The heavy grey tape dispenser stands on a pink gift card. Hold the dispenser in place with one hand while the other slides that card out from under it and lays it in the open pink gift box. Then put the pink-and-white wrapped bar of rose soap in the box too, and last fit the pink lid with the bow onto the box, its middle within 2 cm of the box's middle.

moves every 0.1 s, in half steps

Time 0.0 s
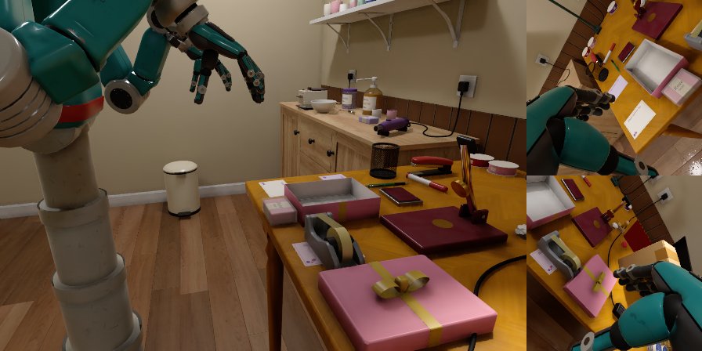C519 R488512362500600500597500523064t510492581i514569582m503570583r492570580l481569568e440506325 L471515435500600500403500477064t510508581i514431582m503430583r492430580l481431568e420517448

R498498502 L498500502
Lt500501500i500498500
Lt500505498i500493497m500496498r500498499
Lt500511494i500488493m500490494r500493496l500496498
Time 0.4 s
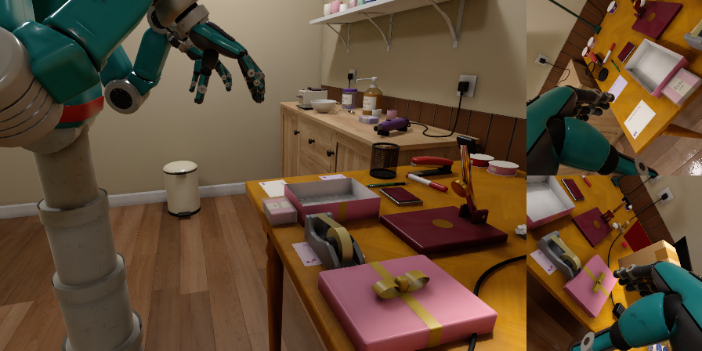C519 R488512362500600500597500523064t510492581i514569582m503570583r492570580l481569568e440506325 L471515435500600500403500477064t510510580i514428581m503428582r492429580l481431568e420517448

Lt499514491i500482488m500487492r500487492l499492494
Lt500512491i500488492m500488492r500486491l498488489
Lt500508493i500491493m500490493l498488488
Li500495494r500493495
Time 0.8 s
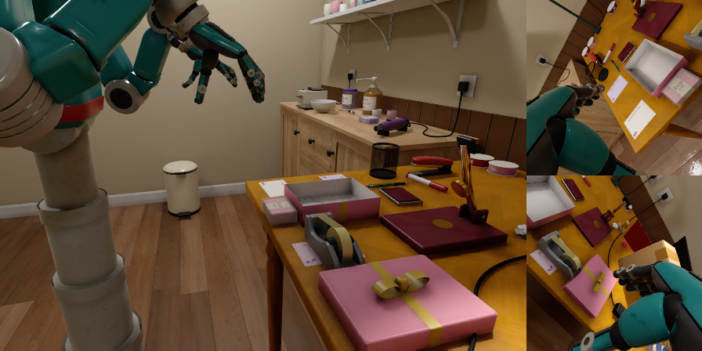C519 R488512362500600500597500523064t510492581i514569582m503570583r492570580l481569568e440506325 L471515435500600500403500477064t510524571i514415573m503414573r492415571l480420558e420517448

hold
Lr500498498
R502498502501500496500 L505496497498500500500t500496504i500510506m500505504r500506504l501504505
R513498508504498490500 L520490487494500499500t500491507i500510506r500506504
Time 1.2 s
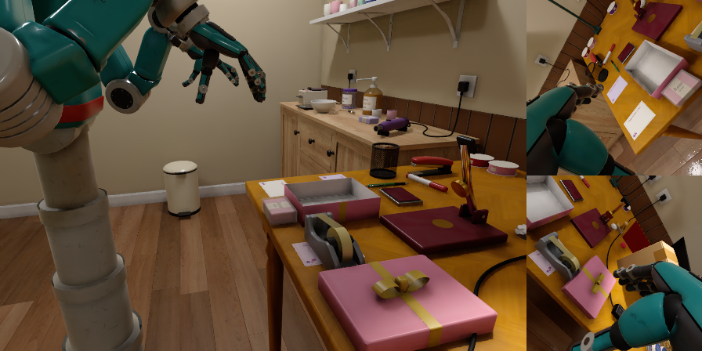C519 R489512362502600500597498523064t510492581i514569582m503570583r492570580l481569568e440506325 L473514434500600499403500477064t510523572i514418576m503414573r492415571l480420558e421517447

R524498514505496483500 L541482474488500496500t500491507m500505504e548486494
R535494520508494475500 L563474460483500495500t500498502i500502500m500506504r500505504l501504503e564472503
R536494528511492469500 L579470452479500494500t500501499i500499498m500505503r500505503e574460504
R529494533512492465500 L585466449475500494500t500502499r500504503e575454502
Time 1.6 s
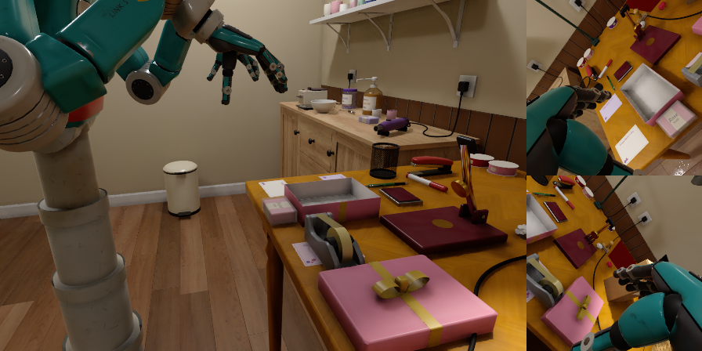C519 R497511367520598507594478527064t510492581i514569582m503570583r492570580l481569568e440508328 L487509425503599486403500478064t510518576i513425580m503421578r492421575l481425562e434512447

R521494534512490463500 L585466449475498494500t500498501m500502501e571450500
R517494533512490463500 L585466449475498494500i501497498e565444497
R517494533512492465500 L586466447475500492500e560440492
R517494533512492465500 L586466447475500492500t500499501e555434487
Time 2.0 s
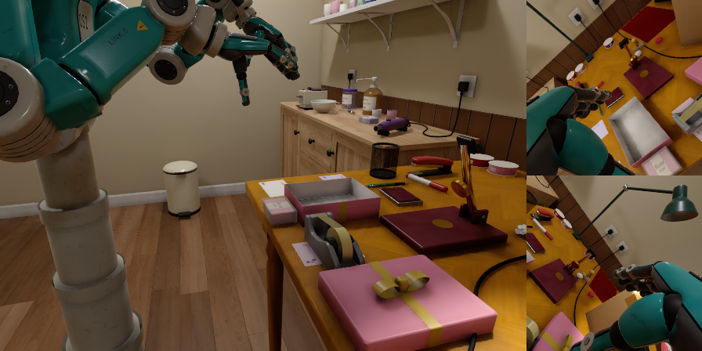C519 R502510374544588518583453530064t510492581i514569582m503570583r492570580l481569568e436512331 L506502413507595469403500477064t510516577i514425580m503422578r492422576l481425562e448500446

R521494532512492463500 L586466447475500492500i500498498e552430480
R523496532512492465500 L583468451477498494500i500498498e546432465
R522496528511492471500 L574472456479498494500i500498498e537436460
R515496521508494477500 L554478466483500495500i500498498e526446466
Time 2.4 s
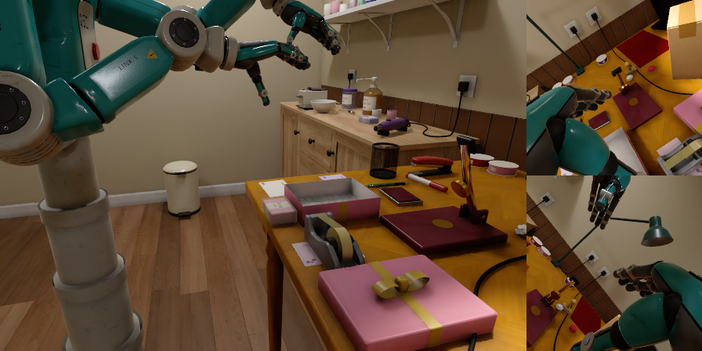C519 R508509381561574527568433529064t510492581i514569582m503570583r492570580l481569568e434515336 L524496403510588454403499476064t510516578i514425580m503422578r492422576l481425562e457486440

R508496513505496485500 L534484479489500494500i500497498e516460476
R501498508 L513490492
Li500497498
Li500498498
L496500501i500498498
Li500498498
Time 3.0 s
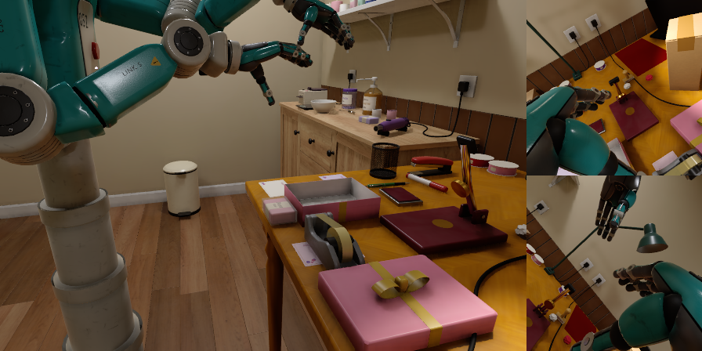C519 R509508382564571529565430529064t510492581i514569582m503570583r492570580l481569568e433515337 L527494401512587452403500476064t510516578i514425580m503422578r492422576l481425562e459481437

Li500498498
R495498503 Li500498498
Li500498498
R496498501 Li500497498
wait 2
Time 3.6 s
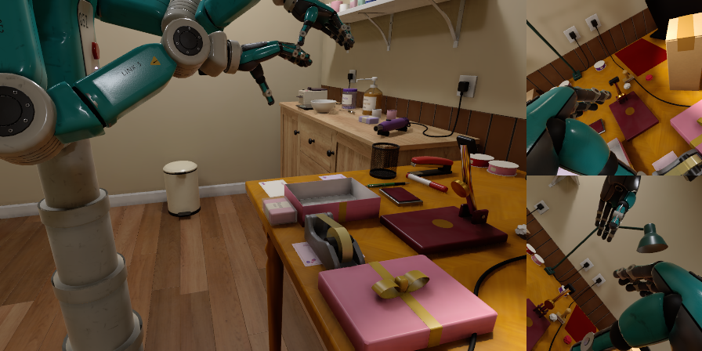C519 R509508382564571529565430529064t510492581i514569582m503570583r492570580l481569568e433515337 L527494401512587452403500476064t510516578i513425580m503422578r492422576l481425562e459481437

hold
R498502502 L496502501
R498508502e504512503 L495508503e501510494
R496516501e506524503 L495518503e501522492
R496526501e506532503 L496526501e503532492
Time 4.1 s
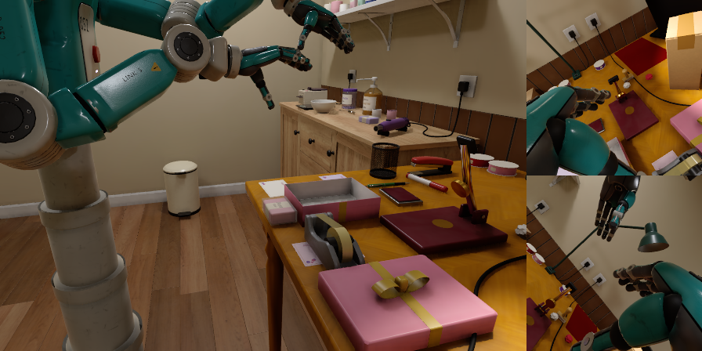C519 R509511382564571529565430529064t510492581i514569582m503570583r492570580l481569568e433517338 L527497401512587451403500476064t510516578i513424579m503422578r492422576l481425562e459484436

R498534502e506538503 L496534501e503538494
R498540502e504542503 L496540501i500498498e503544494
R498548502e502544502 L496548501i500499498e501548494
R496552501e499544504 L496552501e501550494
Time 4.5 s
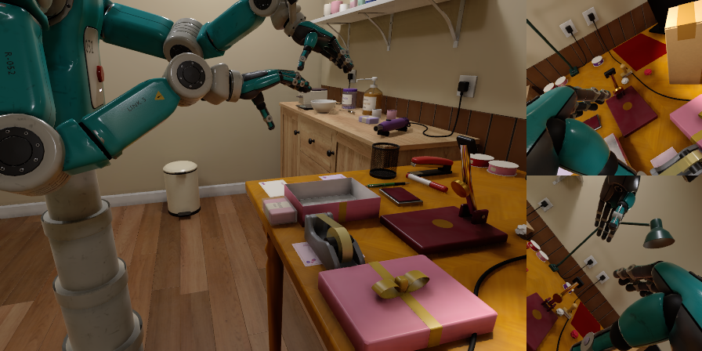C519 R509520382564571529565430529064t510492581i514569582m503570583r492570580l481569568e433526338 L528506401512587452403500476064t510516578i513424579m503422578r492422576l481425562e459494436

R496550501e500544502 L494550501i501498498e501550496
R498542502e504542503 L495542503i501498498e503546496
R498536502e506542501 L495536503i501498498e505540497
R498536502e506542501 L496538501500500502500i500498498e505540497
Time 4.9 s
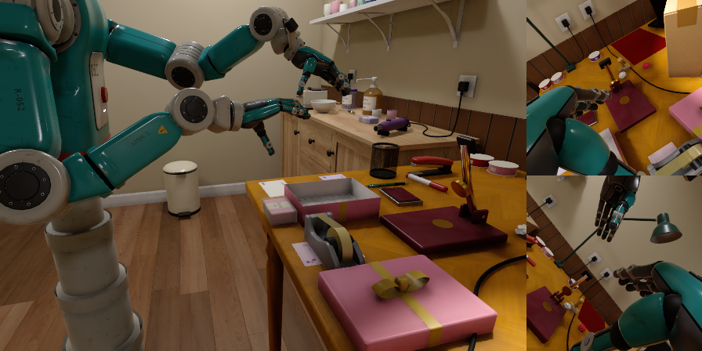C519 R509529382564571529565430529064t510492581i514569582m503570583r492570580l481569568e432535338 L527516401512587451403500476064t510516578i514425580m503422578r492422576l481425562e459504435

R498540502e506542501 L496542501i500498498e503544496
R498544502e504544503 L496542501i500497498e503546496
R498542502e504544503 L496540501i500497498e502546498
R496542501e504544501 L496542501e502546498
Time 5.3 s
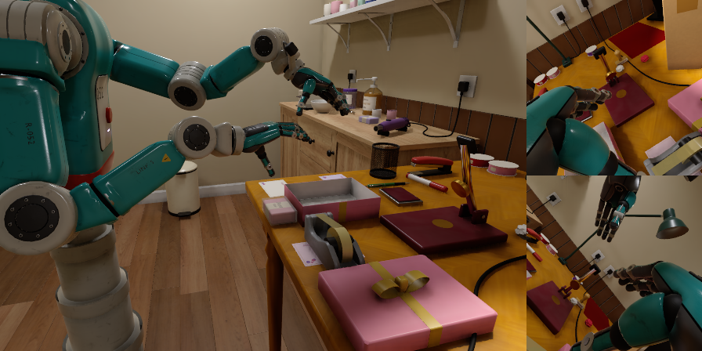C519 R509539382564571529565430529064t510492581i514569582m503570583r492570580l481569568e433545339 L527525401511587452403500476064t510516578i514425580m503422578r492422576l481425562e460514435

R496540501e506544501 L496540501e504546499
R498540502e506544501 L496542501i500498498e504546499
R498542502e504544503 L498544502i500498498e502548498
R498542502e504544501 L496542501i500498498e502546498
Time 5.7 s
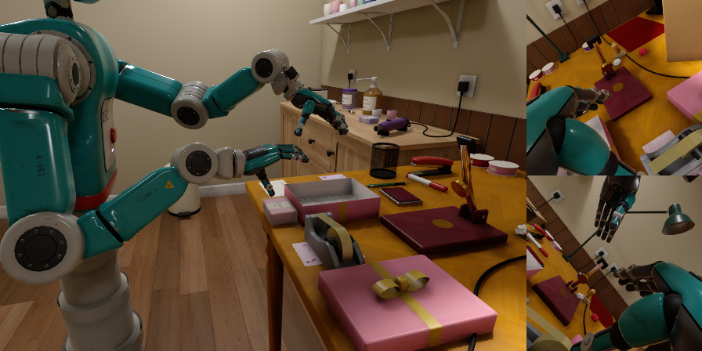C519 R509548382564571529565430529064t510492581i514569582m503570583r492570580l481569568e433554339 L527534401511587452403500476064t510516578i514425580m503422578r492422576l481425562e460525435

R498542502e504544501 L496542501i500498498e502546498
R498540502e506542501 L495540503i500498498e504546499
R498542502e504542501 L496540501i500498498e504546499
R498542502e504542501 L498542502i500497498e504546499
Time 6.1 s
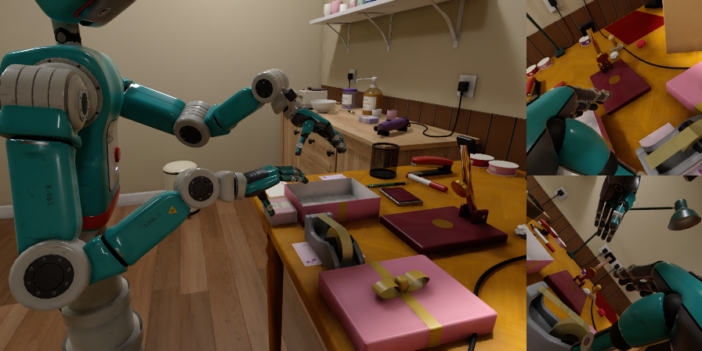C519 R509557382564571529565430529064t510492581i514569582m503570583r492570580l481569568e433563339 L527543401511587451403499476064t510516578i514425580m503422578r492422576l481425562e461535435

R496540501e504544503 L498542502i500497498e504546499
R496540501e504544503 L496540501e504546499
R498542500e504544501 L496540501e504546499
R498542500e504544501 L496542501e505548497
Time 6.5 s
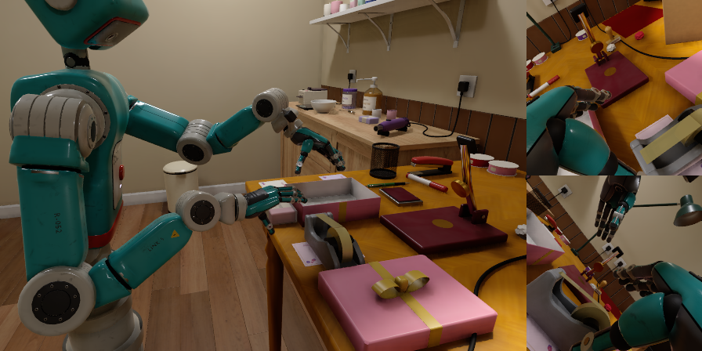C519 R509566382564571529565430529064t510492581i514569582m503570583r492570580l481569568e433573339 L527553401511587451403499476064t510516578i513425580m503422578r492422576l481425562e461546435

R498542502e504544501 L498542502e503548496
R498540502e504544503 L498540502e505546497
R498540502e504542501 L496540501e504546499
R498538502e504542501 L496538501e505546497
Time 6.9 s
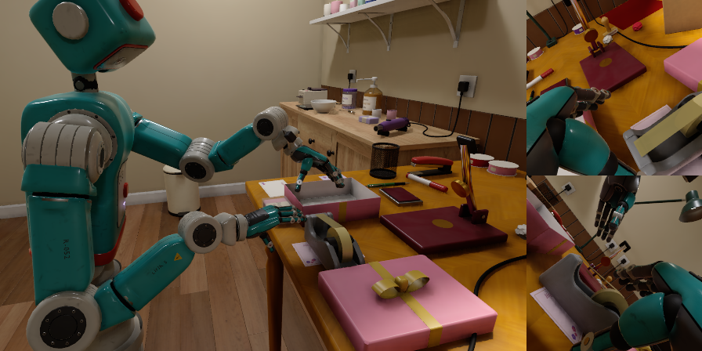C519 R509575382564571529565430529064t510492581i514569582m503570583r492570580l481569568e433582339 L527562401511587451403499476064t510516578i513424579m503422578r492422576l481425562e462556434

R498534502e506542501 L496532501e505544497
R498526500e510540500 L496524501i500498498e507538497
R498516500e508528499 L498516502i500499498e505528497
R496508501e506514501 L498508502i500499498e503514494
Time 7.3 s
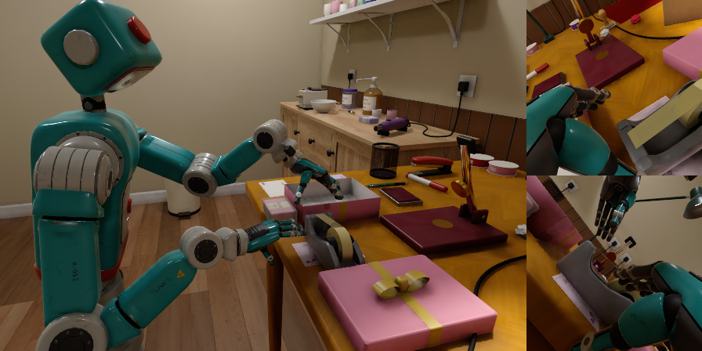C519 R509581382564571529565430529064t510492581i514569582m503570583r492570580l481569568e434590339 L527567401511587451403499476064t510516578i513424579m503422578r492422576l481425562e463564433

R496502501 L496502501500500498500i501498498
Li501498498
Li501498498
Li500498498
Li500498498
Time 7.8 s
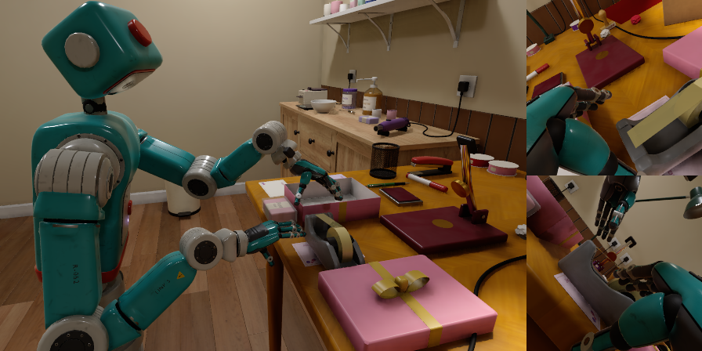C519 R509582382564571529565430529064t510492581i514569582m503570583r492570580l481569568e434590339 L527568401512587452403500476064t510516578i514425580m503422578r492422576l481425562e463565433

R501504504 L498508500t500497501i500500499m500503502r500503501l500502502
R507516505 L499526494i500500499e497504508
R511526508 L500540490498502500500l500502502e496506512
R513534510502500498500 L501544492i500499499e496508512
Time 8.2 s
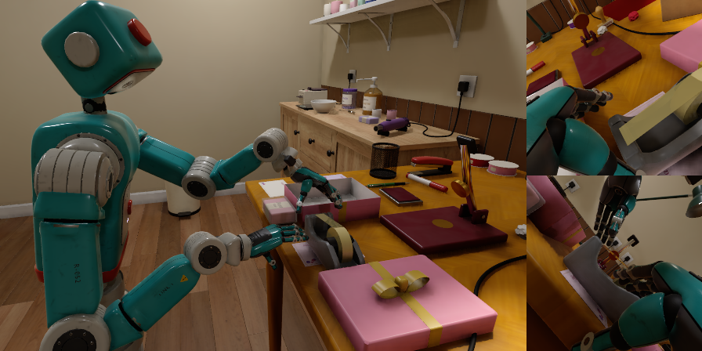C519 R510585383564571529565430529064t510492581i514569582m503570583r492570580l481569568e434590340 L528573399512587451403500477064t510513579i514427581m503425580r492425577l481427564e462566434

R513532508 L499542492e498506510
R509524506 L499538494i500498498e498504512
R505516505 L499534496e501500508
R501512504 L498532498e501500508
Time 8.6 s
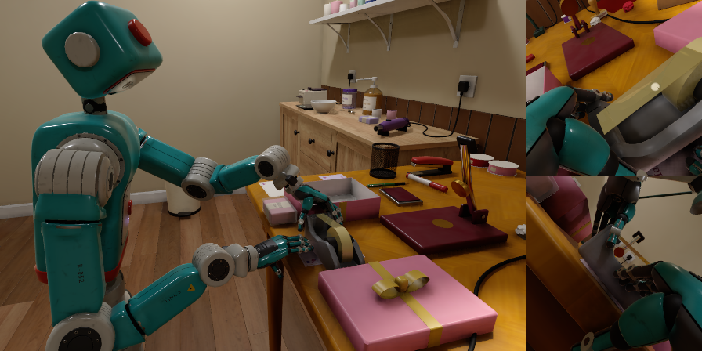C519 R513591384565570530564429529064t510492581i514569582m503570583r492570580l481569568e434591342 L528581398512586451403500477064t510513579i514428581m503425580r492425577l481427564e461568437

R502510502 L496522497500500502500t500490504i500514502m500512503r500510503l500510506e501498504
R502512500 L498510500t500488504
R500512502 Lt500489503i500508502m500511502r500509503l500509506
R500512502 Lt500504498i500493499m500512500r500512501l501505503
